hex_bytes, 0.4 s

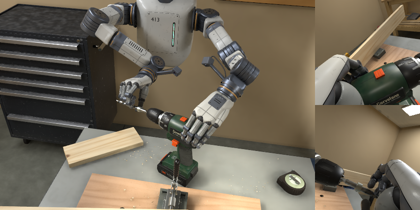R -61 565 766, -16 66 -74, -46 -71 -54, 11, tips 17 28 107, 17 66 108, 6 44 75, -10 40 66, -22 39 59. L 112 551 647, -32 95 -1, 58 20 79, 53, tips 16 -9 124, 21 -78 125, 4 -77 126, -12 -77 121, -28 -88 110. Camera 738, 2 58 82, 100 -3 0

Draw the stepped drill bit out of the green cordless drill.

7FF7FF805800800800F3680282180180D7A98038008008008008008008008008008008008008008008009A8800800800800800800800800800800800800800800800
